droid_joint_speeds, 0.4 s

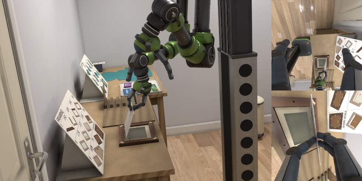R joints -43 2 88 8 -96 42, 424 55 945, 50 3 -86, 86 0 50, 0, tips 0 -7 145, 12 6 146, -12 7 146. L joints 54 6 129 37 -108 138, 358 497 1207, 2 2 -100, 99 -14 2, 126, tips 0 75 145, 12 -74 147, -12 -74 147. Torso joints 842. Base. Camera 447 1669 1502, -3 -96 -28, -99 6 -11

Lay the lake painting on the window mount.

[0.02, 0.00, -0.04, 0.01, 0.05, -0.04, 1.00, 0.000, 0.000, 0.000, 0.000, 0.000, 0.000, 0.000, 0.000, 0.000, 0.00, 0.00, 0.00, 0.00, 0.00, 0.00, 0.00, 0.000, 0.000, 0.000, 0.000, 0.000, 0.000, 0.000, 0.000, 0.000, 0.000, 0.000, 0.000, 0.000]
